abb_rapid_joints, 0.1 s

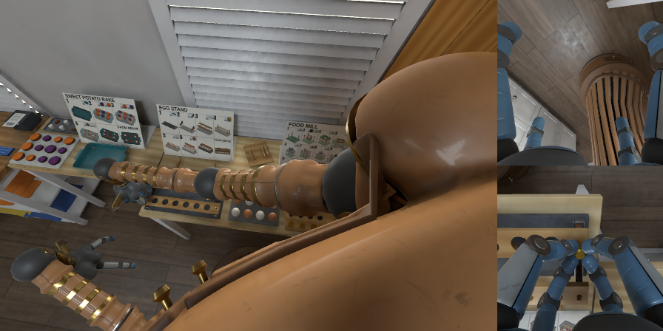R joints -25 42 -28 49 18 -88 42, 665 202 91, 0 0 -100, 100 6 0, 14, tips 0 -17 178, 17 0 178, 1 17 179, -17 0 178. L joints -3 -6 27 119 3 -113 127, 434 418 131, 0 0 -100, 86 -50 0, 195, tips 0 110 179, 110 0 179, 0 -110 179, -110 0 179. Torso joints 563. Base. Camera 90 -35 991, 42 -28 -86, -56 -83 0
T_ROB_R: MoveAbsJ [-25.0,41.7,-27.8,49.4,18.1,-87.6,42.2], vmax, fine, tool0;
T_ROB_R: g_MoveTo 13.9;
T_ROB_R: Set_thumb [0.0,-16.8,178.1];
T_ROB_R: Set_index [16.9,0.1,178.0];
T_ROB_R: Set_middle [0.6,16.7,178.6];
T_ROB_R: Set_ring [-16.9,-0.1,178.2];
T_ROB_L: MoveAbsJ [-2.7,-6.4,27.0,118.7,3.3,-113.0,126.9], vmax, fine, tool0;
T_ROB_L: g_MoveTo 195.4;
T_ROB_L: Set_thumb [0.0,109.8,178.8];
T_ROB_L: Set_index [109.8,0.0,178.8];
T_ROB_L: Set_middle [0.0,-109.8,178.8];
T_ROB_L: Set_ring [-109.8,0.0,178.8];
Set_torso [562.6];
Set_base [0.0,0.0,0.0];

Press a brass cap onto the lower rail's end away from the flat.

T_ROB_R: MoveAbsJ [-24.8,41.4,-27.8,50.2,18.0,-88.0,42.2], vmax, fine, tool0;
T_ROB_R: g_MoveTo 0.3;
T_ROB_R: Set_thumb [0.0,-7.3,173.1];
T_ROB_R: Set_index [4.5,0.3,171.4];
T_ROB_R: Set_middle [0.4,2.1,170.7];
T_ROB_R: Set_ring [-3.9,0.0,171.0];
T_ROB_L: MoveAbsJ [-2.7,-6.3,27.1,118.8,3.2,-113.1,126.9], vmax, fine, tool0;
